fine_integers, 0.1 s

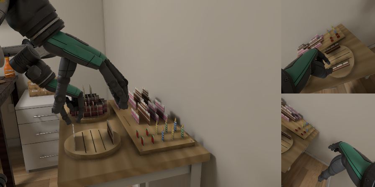R 433 -244 214, 0 0 -100, 100 0 0, 96, tips 15 -12 123, 21 106 124, 4 106 125, -13 107 122, -28 104 102. L 401 37 76, 3 -5 -100, -99 -11 -3, 4, tips 15 -33 124, 15 -61 126, 7 -43 74, -10 -41 63, -21 -40 58. Base. Camera 399 -671 355, 29 92 -28, 95 -30 -1
43266,-24435,21392,-22200,-22213,12,9600,1494,-1194,12310,2112,10563,12425,394,10617,12531,-1255,10666,12163,-2815,10434,10224,40146,3679,7554,23310,-20839,910,412,1482,-3308,12445,1539,-6106,12565,653,-4334,7357,-1019,-4122,6345,-2149,-3990,5824,0,0,0

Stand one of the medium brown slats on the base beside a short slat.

43237,-24426,21385,-22207,-22217,11,9600,1493,-1193,12310,2113,10562,12425,394,10616,12531,-1256,10666,12164,-2816,10434,10224,41849,4471,11640,23290,-20917,872,399,1480,-3274,12444,1525,-6144,12547,648,-4341,7367,-1019,-4122,6519,-2133,-3942,5878,0,-17,3
